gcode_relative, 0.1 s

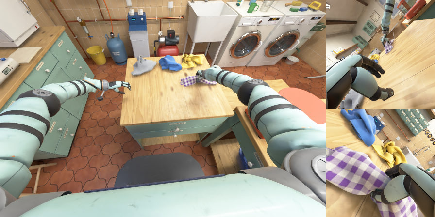R 691 -333 839, 15 0 -99, 99 0 15, 15, tips 14 29 104, 18 58 104, 3 56 106. L 598 182 873, 14 -44 -88, -28 84 -47, 36, tips 13 -15 105, 18 -64 105, 4 -64 105. Base. Head -6 54. Camera 99 -7 1422, 52 -6 -85, -10 -100 1

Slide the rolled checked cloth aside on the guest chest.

T1 G91 G1 X-0.3 Y-0.5 Z-0.5 A0.0 B0.0 C0.0 S0.5
T1 M100 (thumb) -0.1 -2.1 0.8
T2 G91 G1 X0.0 Y0.0 Z0.0 A0.0 B0.0 C0.0 S36.4
